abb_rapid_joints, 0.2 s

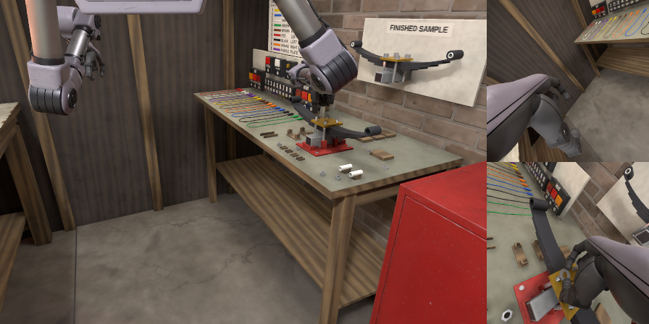R joints -14 36 99 6 -57 51, 410 -524 999, 0 -1 -100, 81 -59 1, 8, tips 15 30 109, 22 60 109, 5 45 63, -12 42 56, -28 40 51. L joints 1 10 129 8 -92 6, 441 299 1143, 0 0 -100, -100 1 0, 38, tips 15 -10 115, 24 -82 117, 5 -43 74, -11 -40 66, -27 -38 59. Torso joints 758. Base. Camera -801 -149 1353, 91 -6 -41, -7 -100 -1
T_ROB_R: MoveAbsJ [-13.6,36.4,98.6,6.5,-57.4,51.4], vmax, fine, tool0;
T_ROB_R: g_MoveTo 7.6;
T_ROB_R: Set_thumb [15.0,29.8,108.5];
T_ROB_R: Set_index [22.0,59.9,109.4];
T_ROB_R: Set_middle [5.0,44.9,62.7];
T_ROB_R: Set_ring [-11.7,42.3,55.9];
T_ROB_R: Set_little [-27.6,39.5,51.4];
T_ROB_L: MoveAbsJ [0.8,10.0,129.2,8.3,-92.5,6.0], vmax, fine, tool0;
T_ROB_L: g_MoveTo 37.9;
T_ROB_L: Set_thumb [15.5,-10.0,114.9];
T_ROB_L: Set_index [24.0,-82.4,116.7];
T_ROB_L: Set_middle [5.0,-43.3,73.9];
T_ROB_L: Set_ring [-11.3,-40.1,65.9];
T_ROB_L: Set_little [-27.1,-37.9,59.0];
Set_torso [757.7];
Set_base [0.0,0.0,0.0];

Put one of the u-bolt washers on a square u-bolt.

T_ROB_R: MoveAbsJ [-13.2,36.6,97.4,8.0,-56.4,50.9], vmax, fine, tool0;
T_ROB_R: g_MoveTo 0.0;
T_ROB_R: Set_thumb [16.0,35.6,106.4];
T_ROB_R: Set_index [22.1,54.9,107.0];
T_ROB_R: Set_middle [5.0,45.0,62.7];
T_ROB_R: Set_ring [-11.6,42.4,55.8];
T_ROB_R: Set_little [-27.4,39.6,51.4];
T_ROB_L: g_MoveTo 37.6;
T_ROB_L: Set_thumb [15.5,-9.9,114.9];
T_ROB_L: Set_index [23.7,-82.4,116.7];
T_ROB_L: Set_middle [5.0,-43.1,74.0];
T_ROB_L: Set_ring [-11.4,-40.0,65.9];
T_ROB_L: Set_little [-27.4,-37.8,58.8];
Set_base [0.1,-0.1,0.0];
